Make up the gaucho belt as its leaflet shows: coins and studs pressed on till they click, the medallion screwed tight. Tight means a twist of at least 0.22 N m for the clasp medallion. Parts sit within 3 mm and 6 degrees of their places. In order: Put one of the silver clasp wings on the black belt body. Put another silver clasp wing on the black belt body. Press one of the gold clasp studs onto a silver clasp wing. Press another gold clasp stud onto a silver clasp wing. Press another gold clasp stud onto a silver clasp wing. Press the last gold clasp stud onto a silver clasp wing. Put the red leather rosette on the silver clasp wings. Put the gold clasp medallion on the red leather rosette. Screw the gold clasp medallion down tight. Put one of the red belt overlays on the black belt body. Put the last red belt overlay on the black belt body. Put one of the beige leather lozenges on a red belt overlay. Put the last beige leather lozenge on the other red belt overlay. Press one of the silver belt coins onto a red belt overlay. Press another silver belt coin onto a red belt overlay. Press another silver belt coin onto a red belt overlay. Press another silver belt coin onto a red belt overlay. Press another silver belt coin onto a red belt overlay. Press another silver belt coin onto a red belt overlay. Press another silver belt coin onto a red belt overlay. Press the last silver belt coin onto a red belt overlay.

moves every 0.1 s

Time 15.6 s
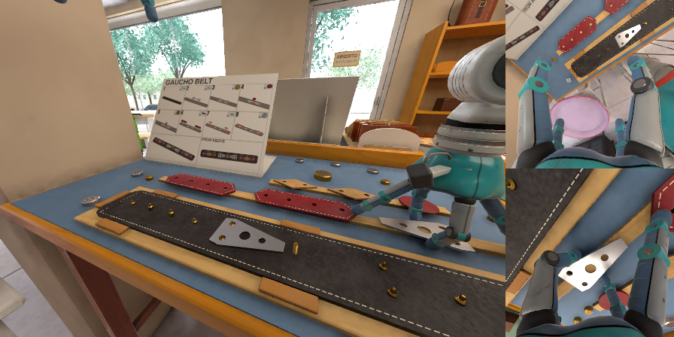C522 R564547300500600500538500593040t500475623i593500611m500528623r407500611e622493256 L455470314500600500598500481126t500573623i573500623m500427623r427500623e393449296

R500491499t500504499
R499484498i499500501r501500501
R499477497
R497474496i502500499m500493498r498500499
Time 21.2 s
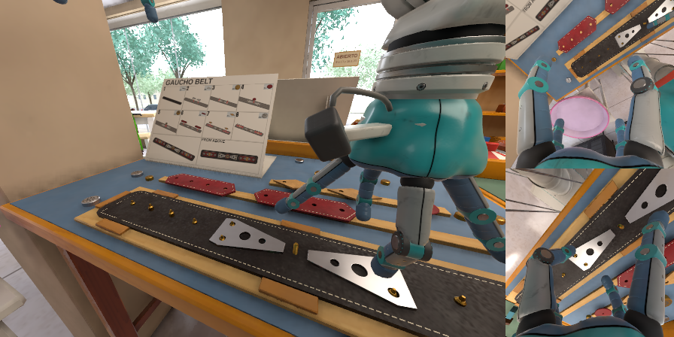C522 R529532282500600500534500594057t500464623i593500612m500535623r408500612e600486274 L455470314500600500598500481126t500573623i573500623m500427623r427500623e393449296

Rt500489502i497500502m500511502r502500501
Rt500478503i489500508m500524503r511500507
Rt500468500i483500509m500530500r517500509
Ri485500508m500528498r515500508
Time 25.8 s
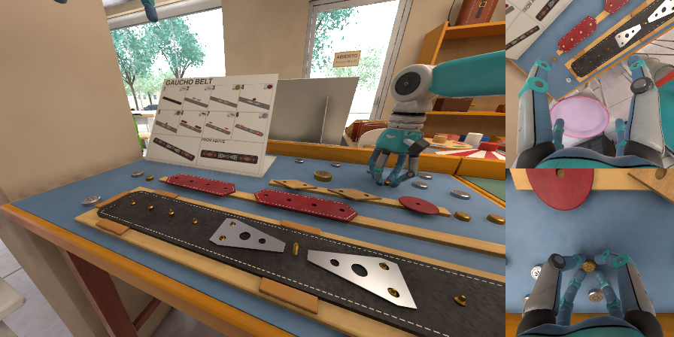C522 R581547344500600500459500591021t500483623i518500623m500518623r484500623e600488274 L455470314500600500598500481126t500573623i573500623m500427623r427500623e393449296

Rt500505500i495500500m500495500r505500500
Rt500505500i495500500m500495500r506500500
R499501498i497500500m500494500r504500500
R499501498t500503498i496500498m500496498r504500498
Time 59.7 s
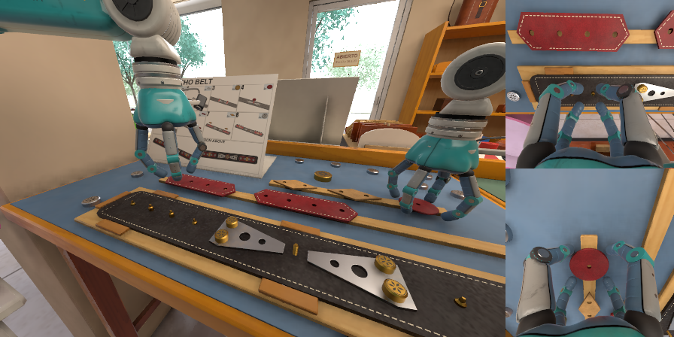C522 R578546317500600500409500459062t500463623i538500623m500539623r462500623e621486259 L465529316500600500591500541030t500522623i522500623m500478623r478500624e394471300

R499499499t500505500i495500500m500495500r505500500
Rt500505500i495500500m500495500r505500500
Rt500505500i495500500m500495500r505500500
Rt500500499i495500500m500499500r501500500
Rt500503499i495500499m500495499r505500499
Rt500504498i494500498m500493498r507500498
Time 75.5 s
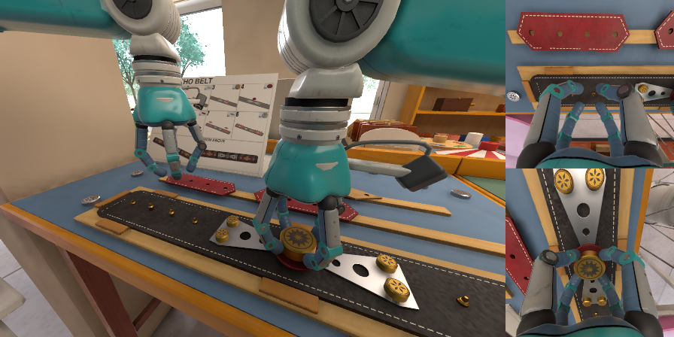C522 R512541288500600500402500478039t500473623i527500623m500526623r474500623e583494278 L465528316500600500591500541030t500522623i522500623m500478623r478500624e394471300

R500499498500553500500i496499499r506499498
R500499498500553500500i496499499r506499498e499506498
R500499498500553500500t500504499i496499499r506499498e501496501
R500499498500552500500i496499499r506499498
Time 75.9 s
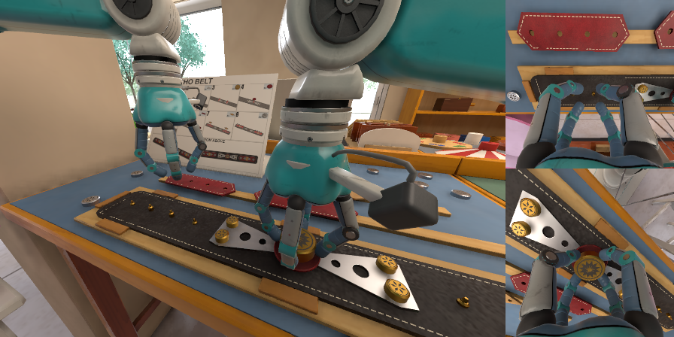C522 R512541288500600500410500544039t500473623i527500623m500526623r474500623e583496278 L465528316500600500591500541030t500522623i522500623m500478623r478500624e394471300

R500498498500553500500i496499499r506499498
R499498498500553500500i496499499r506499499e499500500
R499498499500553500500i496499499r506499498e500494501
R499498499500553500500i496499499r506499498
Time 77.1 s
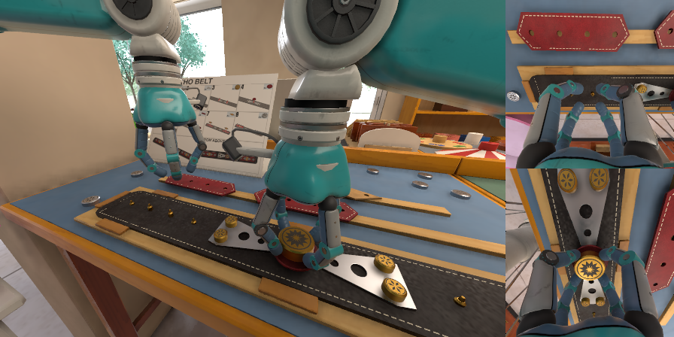C522 R512541288500600500596500529039t500473623i527500623m500526623r474500623e582500277 L465528316500600500591500541030t500522623i522500623m500478623r478500624e394471300

Ri496499499r506499498
Ri496499499r506499498
Ri496499499m499495498r506499498
Rt500503499i497499499m499496499r505499499
R500499500501497500500t500501500i499500500m500499500r502500500
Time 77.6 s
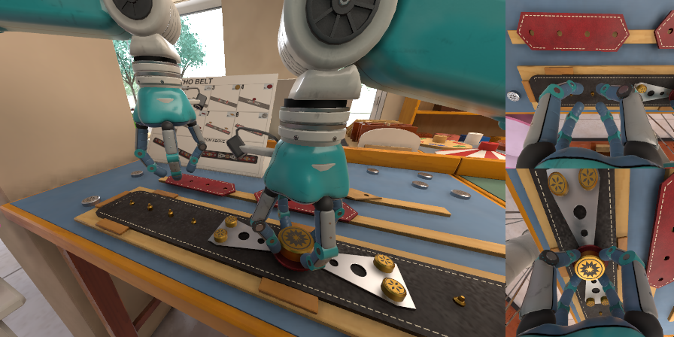C522 R512541288500600499597500525040t500473623i527500623m500526623r474500623e582501277 L465528316500600500591500541030t500522623i522500623m500478623r478500624e394471300

R499499500501493500500t500499500i501500500m500501500r499500500
R500499500500485500500t500498500i502500500m500502500r498500500
R500499499500475500500t500496500i504500500m500503500r497500500
R500499499500461500500t500495500i505500500m500504500r496500500
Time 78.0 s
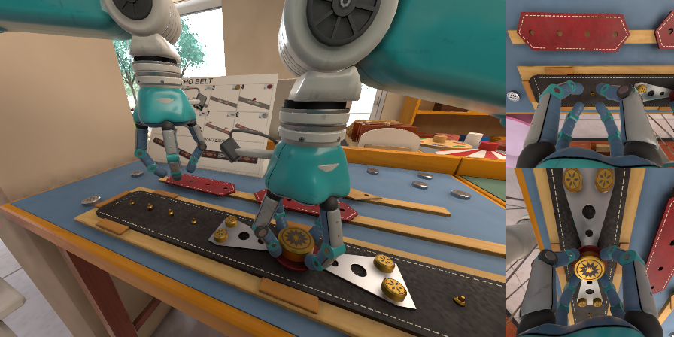C522 R512541289500600500589500546044t500471623i529500623m500528623r471500623e582499277 L465528316500600500591500541030t500522623i522500623m500478623r478500624e394471300

R500498498500449500500t500497500
R500498498500444500500t500498500m500503500r497500500
R500498499500444500500m500502500
R500498500500443500500e502486503
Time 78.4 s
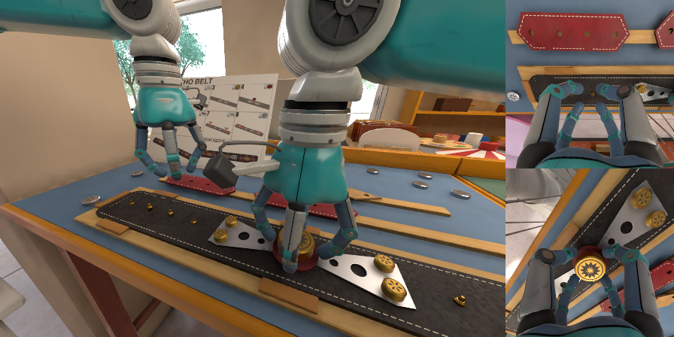C522 R512541288500600500530500595051t500467623i533500623m500532623r468500623e583495278 L465528316500600500591500541030t500522623i522500623m500478623r478500624e394471300

R500498500500443500500
R501498499500443500500
R501499498500444500500
R500499499500444500500
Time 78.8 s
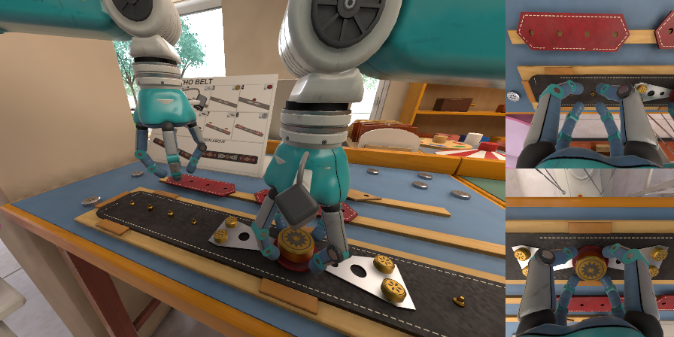C522 R512542288500600500450500586052t500467623i533500623m500532623r468500623e584491279 L465529316500600500591500541030t500522623i522500623m500478623r478500624e394471300

R499498500500444500500
R500498500500443500500
R500498499500443500500
R500498499500444500500
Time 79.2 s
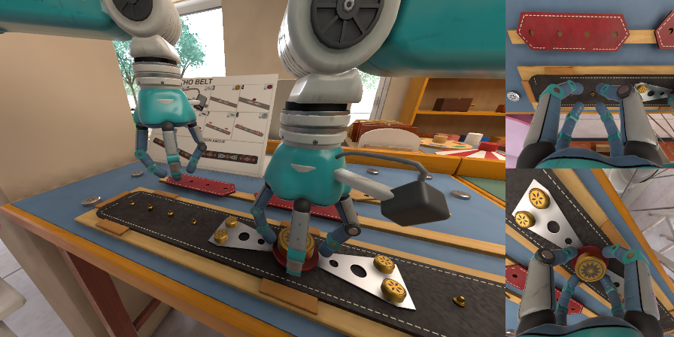C522 R512542288500600500402500520052t500467623i533500623m500533623r468500623e584487280 L465529316500600500591500541030t500522623i522500623m500478623r478500624e394471300

R500498499500444500500
R500498499500444500500
R500499499501443500500
R500499499501443500500
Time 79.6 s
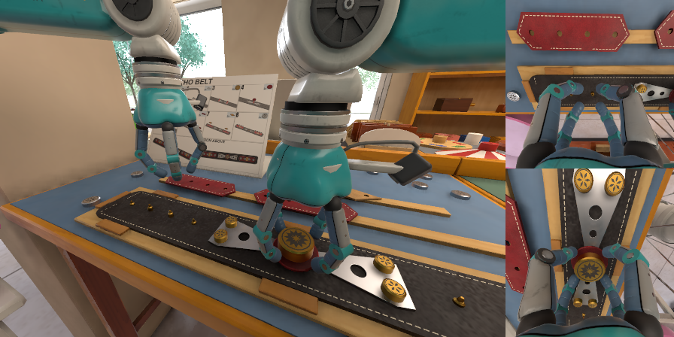C522 R512542288500600500419500442052t500467623i533500623m500533623r468500623e584485280 L465529316500600500591500541030t500522623i522500623m500478623r478500624e394471300

R500498499500443500500
R500498499500443500500
R500498499500443500500
R500498499500444500500
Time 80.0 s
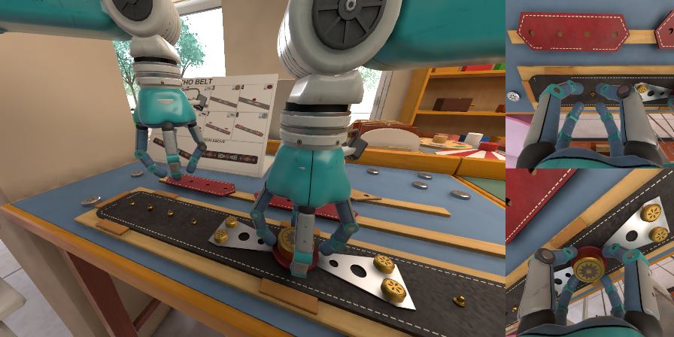C522 R512542288500600500490500401052t500467623i533500623m500533623r468500623e584482280 L465529316500600500591500541030t500522623i522500623m500478623r478500624e394471300

R499498499500443500500
R499498499500443500500
R500498499500443500500e499492501
R500498499500444500500
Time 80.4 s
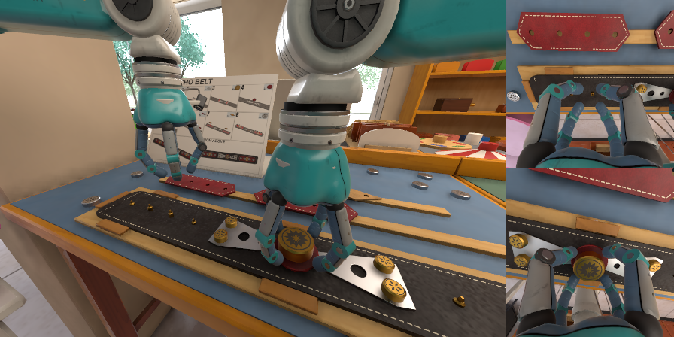C522 R512542288500600500559500419052t500467623i533500623m500533623r468500623e583480281 L465529316500600500591500541030t500522623i522500623m500478623r478500624e394471300

R500498499500447500500
R500498499500467500500
R500498500500488501500
hold
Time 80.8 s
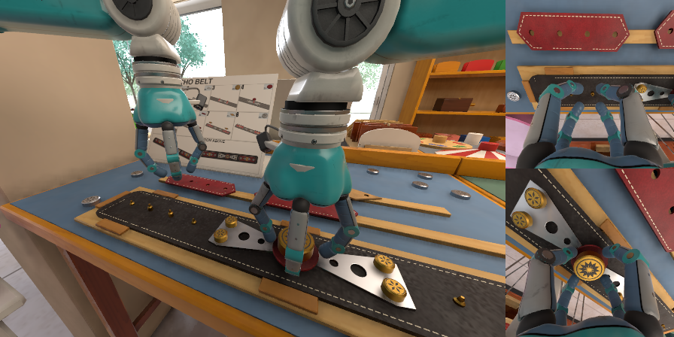C522 R512541288500600500595500468052t500467623i533500623m500533623r468500623e583479281 L465529316500600500591500541030t500522623i522500623m500478623r478500624e394471300

hold
Rt500504500i495500500m500495500r505500500
R500498499500502500500t500505500r506500500
R500498499500504500500t500505500i495500500m500494500
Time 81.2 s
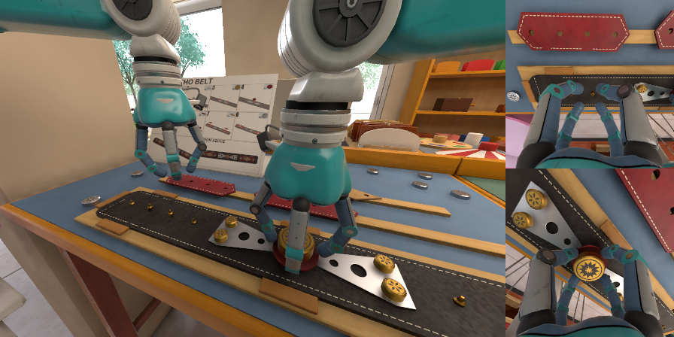C522 R512541288499600500594500467048t500469623i531500623m500531623r469500623e584479281 L465529316500600500591500541030t500522623i522500623m500478623r478500624e394471300

R500499499501508500500t500505500i495500500m500494500r506500500
R500499499501516499500t500501500i495500500m500494500r501500500
R500498499500526500500i495500500m500497500
R500498500500539500500t500505498i494500498m500494498r508500497
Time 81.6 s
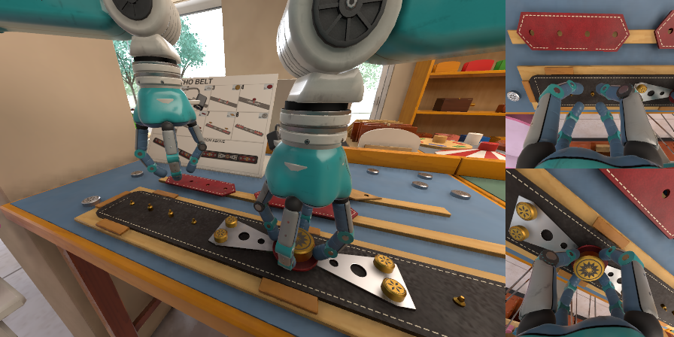C522 R512541288500600500584500445041t500471624i527500624m500526624r472500624e584479281 L465529316500600500591500541030t500522623i522500623m500478623r478500624e394471300

R499498499500550500500t500513496i485500494m500484493r518500493
R499498499500555500500t500519492i477500488m500475487r528500487
R500498500500557500500t500519491i475500487m500474486r528500486e500502500
R500498500500557500500
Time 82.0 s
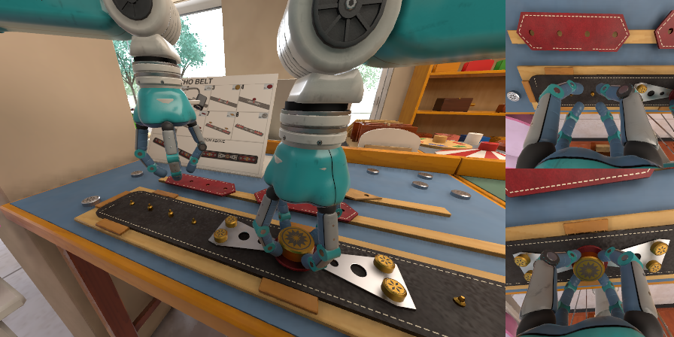C522 R512542288500600500532500405037t500474623i525500623m500525623r474500623e584481281 L465529316500600500591500541030t500522623i522500623m500478623r478500624e394471300

R500497500500556500500t500518492
R500497499500556500500
R500497499500557500500
R500497499500557500500
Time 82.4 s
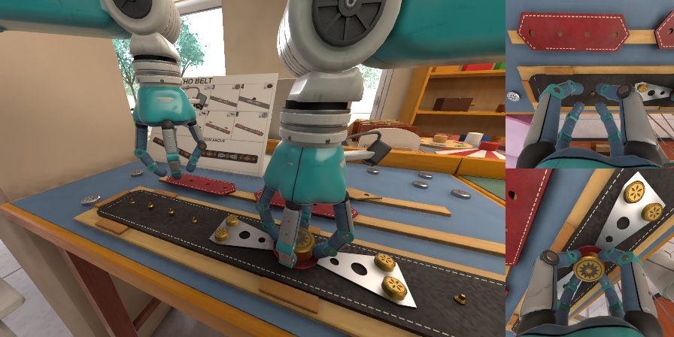C522 R512541288500600500442500419037t500474623i525500623m500525623r474500623e584483280 L465528316500600500591500541030t500522623i522500623m500478623r478500624e394471300

R500498499500556500500
R500498498500556499500
R499497498500557499500
R499498498500557500500e501505499
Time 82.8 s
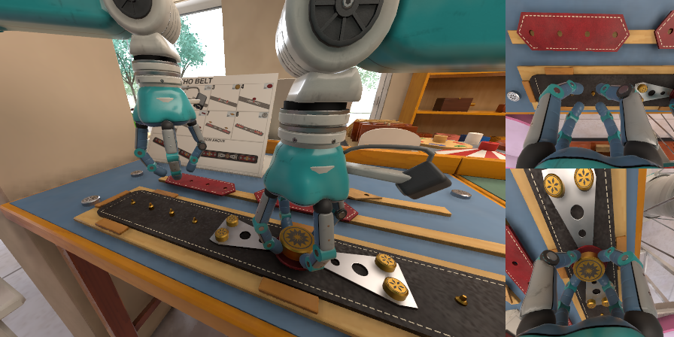C522 R512541288501600500403501478037t500474623i525500623m500525623r474500623e583486280 L465528316500600500591500541030t500522623i522500623m500478623r478500624e394471300

R500498499500556501500
R500498499500556500500
R500498499500556500500
R500498499500557500500
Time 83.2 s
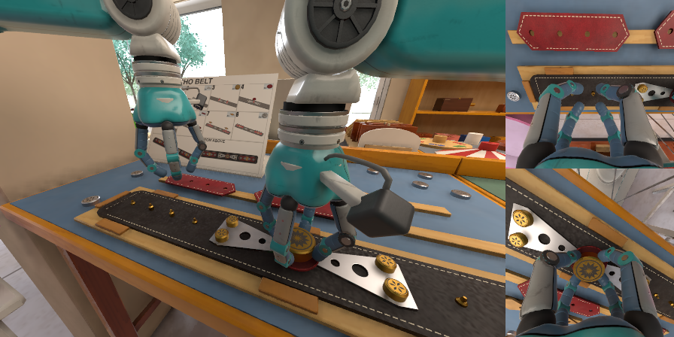C522 R512542288500600500424500565037t500474623i525500623m500525623r474500623e583489279 L465528316500600500591500541030t500522623i522500623m500478623r478500624e394471300

R500498498500557500500
R500498498500556500500
R500498498500556501500e501506498
R500498498500556500500m499474487
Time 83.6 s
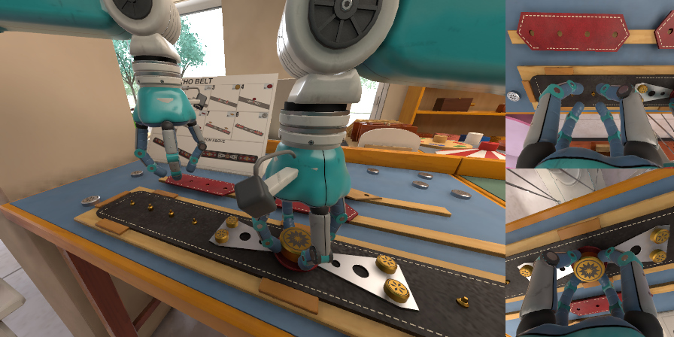C522 R512542288500600500497500600037t500474623i525500623m500525623r474500623e583493278 L465528316500600500591500541030t500522623i522500623m500478623r478500624e394471300

R500498498500557500500m499474487
R499498498500556500500m499474487
R499499498500556500500m499474487
R499499498500557500500m498474487
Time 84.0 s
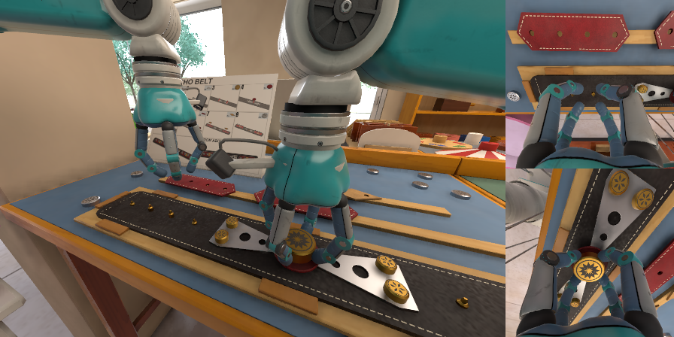C522 R512542288500600499564500576037t500474623i525500623m500525623r474500623e583497277 L465529316500600500591500541030t500522623i522500623m500478623r478500624e394471300

R499499498501553500500m498474487
R499498498501533500500m498474487
R499498498500512500500m498474487
Rm498474487
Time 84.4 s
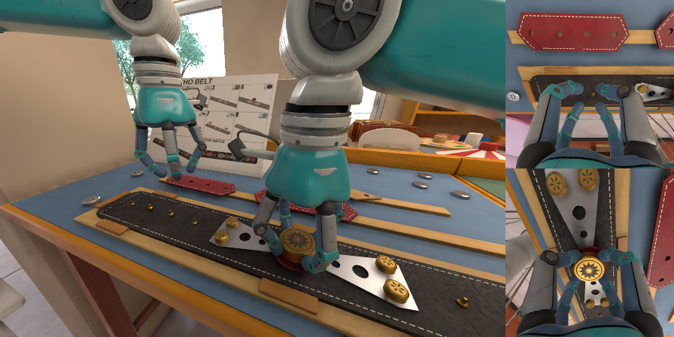C522 R512542288500600500597500525037t500474623i525500623m500525623r474500623e582501276 L465529316500600500591500541030t500522623i522500623m500478623r478500624e394471300

Rm498474487
Rt500514495i481500492m499480491r521500491
R499498499500497500500t500505499i493500498m499493498r508500498
R499498499500492500500t500499500i501500500m500501500r499500500
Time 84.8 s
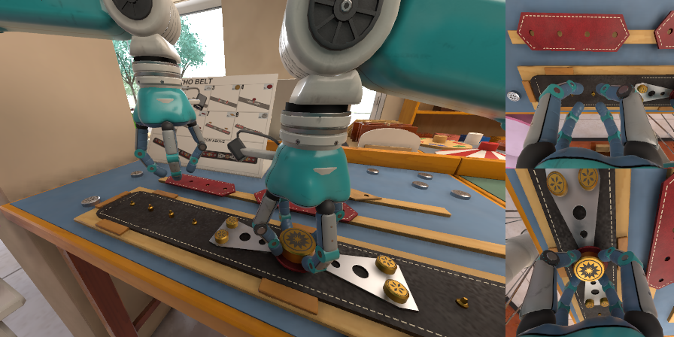C522 R512542288500600500596500527038t500473623i525500623m500525623r473500624e582501276 L465529316500600500591500541030t500522623i522500623m500478623r478500624e394471300

R499498498500484500500t500498500i502500500m500502500r498500500
R499498499500474500500t500497500i503500500m500503500r497500500
R499498499500460500500t500496500i503500500m500503500r496500500
R500497499500449501500t500496500i505500500m500506500r495500500
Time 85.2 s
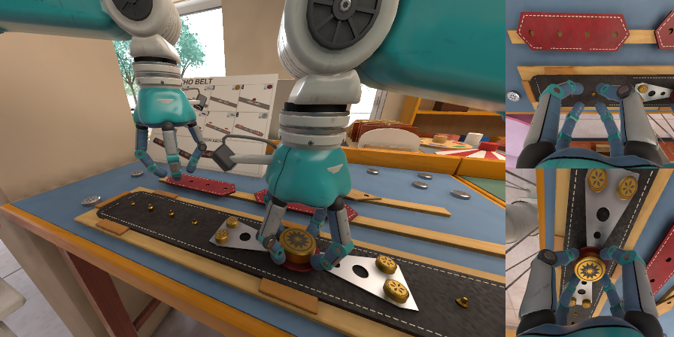C522 R512542288500600500573500568046t500470623i529500623m500529624r470500624e582498277 L465529316500600500591500541030t500522623i522500623m500478623r478500624e394471300

R500497499500445501500t500497500m500505500
R500498500500444500500m500503500e502486504
R500499500500444500500t500499500
R500498500500443500500
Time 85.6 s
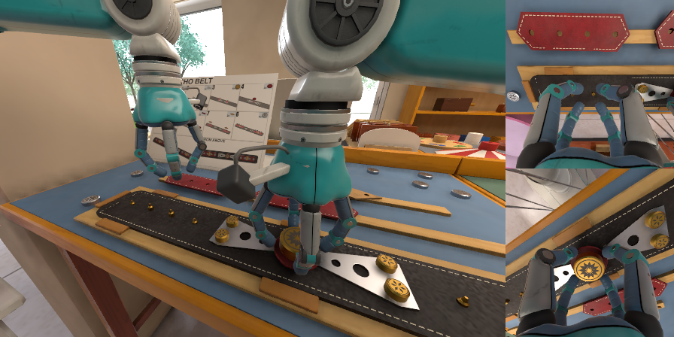C522 R512541288500600499510501600052t500468623i533500623m500533624r467500624e583493279 L465528316500600500591500541030t500522623i522500623m500478623r478500624e394471300

R500498500500443500500
R500498500501443500500
R500498499500444500500
R500498499500444500500
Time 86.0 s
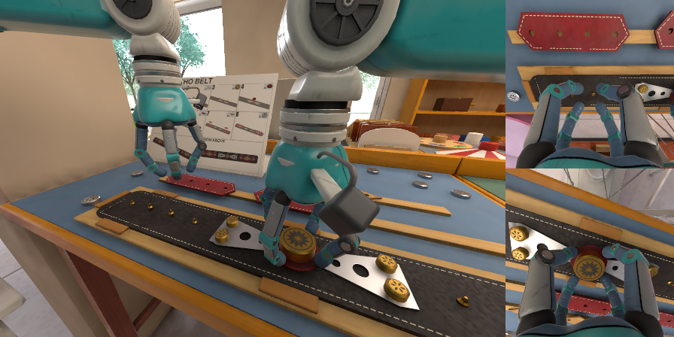C522 R512541288500600500425500567052t500467623i533500623m500533624r467500624e584489279 L465528316500600500591500541030t500522623i522500623m500478623r478500624e394471300

R500498499500443500500
R500498499500443500500
R500498499500443500500
R500498499500443500500
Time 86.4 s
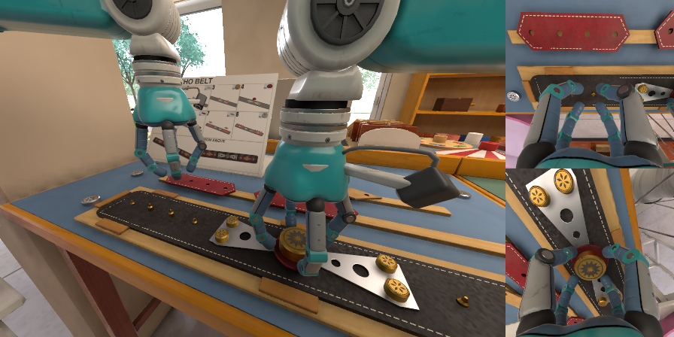C522 R512541289500600500401500489052t500467623i533500623m500533624r467500624e584486280 L465528316500600500591500541030t500522623i522500623m500478623r478500624e394471300

R499499499500444500500
R499499499500443500500e500492501
R499499499500443500500
R500498499500444500500
